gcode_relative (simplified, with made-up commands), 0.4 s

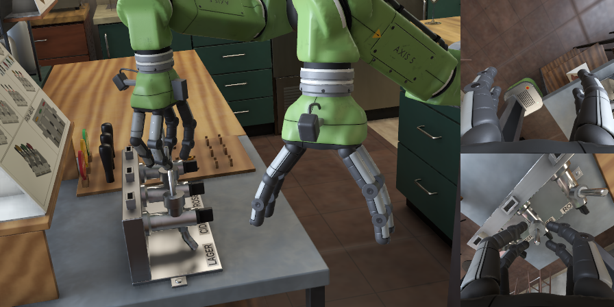R 586 43 148, 0 0 -100, -65 -76 0, 30, tips 19 -23 147, 18 23 147, -18 23 147, -18 -23 146. L 422 361 168, 11 16 -98, 84 -54 0, 126, tips 18 74 147, 18 -74 147, -18 -74 147, -18 74 147. Base. Camera 607 924 501, -13 -92 -38, -98 17 -7

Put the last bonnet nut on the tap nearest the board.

T1 G91 G1 X-0.7 Y-32.1 Z63.0 A0.1 B0.1 C-4.1 S29.7
